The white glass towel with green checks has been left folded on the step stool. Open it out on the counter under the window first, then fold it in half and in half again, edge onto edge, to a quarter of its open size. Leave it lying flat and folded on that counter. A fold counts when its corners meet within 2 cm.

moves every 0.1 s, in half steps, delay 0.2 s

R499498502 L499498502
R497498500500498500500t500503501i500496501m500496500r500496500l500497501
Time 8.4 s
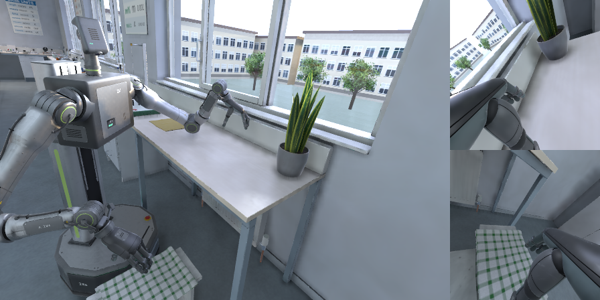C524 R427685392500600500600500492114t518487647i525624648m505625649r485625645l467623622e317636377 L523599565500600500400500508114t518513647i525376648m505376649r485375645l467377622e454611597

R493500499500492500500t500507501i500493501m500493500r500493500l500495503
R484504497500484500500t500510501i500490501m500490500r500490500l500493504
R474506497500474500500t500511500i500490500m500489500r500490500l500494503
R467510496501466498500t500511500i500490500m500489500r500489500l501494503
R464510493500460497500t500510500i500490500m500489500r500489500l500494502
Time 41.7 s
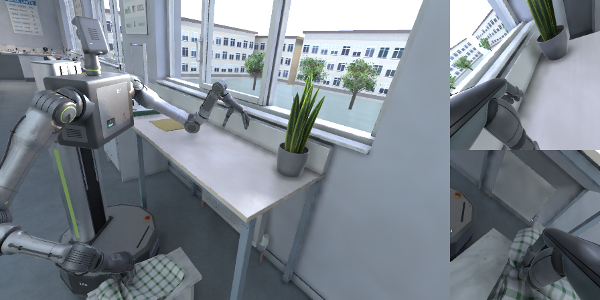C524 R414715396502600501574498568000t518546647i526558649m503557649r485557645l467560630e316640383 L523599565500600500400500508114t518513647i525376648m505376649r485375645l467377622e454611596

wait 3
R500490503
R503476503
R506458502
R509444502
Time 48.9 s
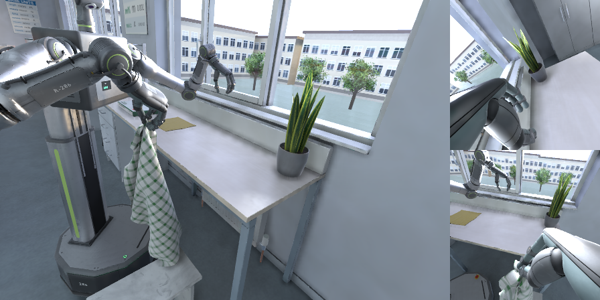C524 R440553423470589535582505557000t517550646i526557649m503557649r485557645l467559630e371542344 L500550576508600496413509548046t518476648i525413649m505413649r485411645l467410630e440564633

R523392563514512496500 L460492526501524496500
R521394565515512494500 L458492525499524494500
R521394565515512494500 L457490524498524496500
R519394565517512496500 L458492522497522497500
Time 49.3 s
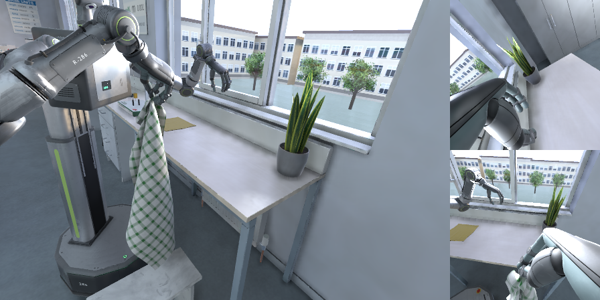C524 R444534433473586542586502551000t517550646i526557649m503557649r485557645l467559630e386537346 L493549580511599496421511560046t518476648i525413649m505413649r485411645l467410630e433560644

R516394565518512494500 L458490522497522497500
R514394564518510494500 L459490521497520497500
R513394566518508497500 L458488519497520497500
R510394566518508497500 L456488518494520498500
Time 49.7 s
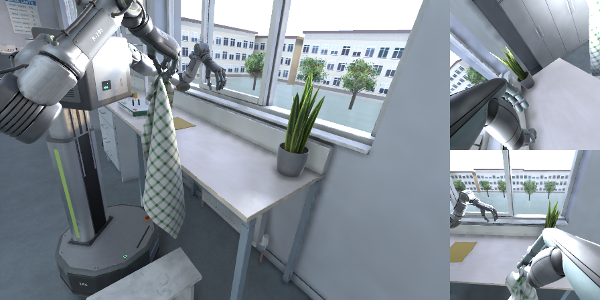C524 R448515445479583552589495545000t517550646i526557649m502557649r485557645l467559630e401533352 L486548584512599493430514570046t518476648i525413649m505413649r485411645l467410630e425554655

R507394566518506497500 L456488518494518498500
R505394566518506497500 L456488518493518499500
R502392567517506498500 L457488517494516501500
R500394565518504500500 L457486514494516501500
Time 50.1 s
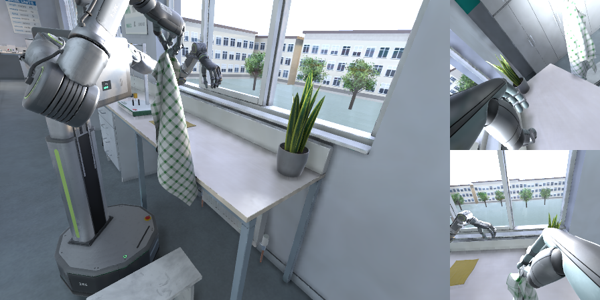C524 R450496457483577561591489540000t517550646i526557649m502557649r485557645l467559630e417526361 L479546587513599489439516578046t518476648i525412649m505413649r485411645l467410630e414546666

R499398567518504500500 L457486514494514501500
R499404567517502498500 L459486512494514501500
R502424572514502499500 L460488511494514501500
R508446577514500499500 L463488510494516501500
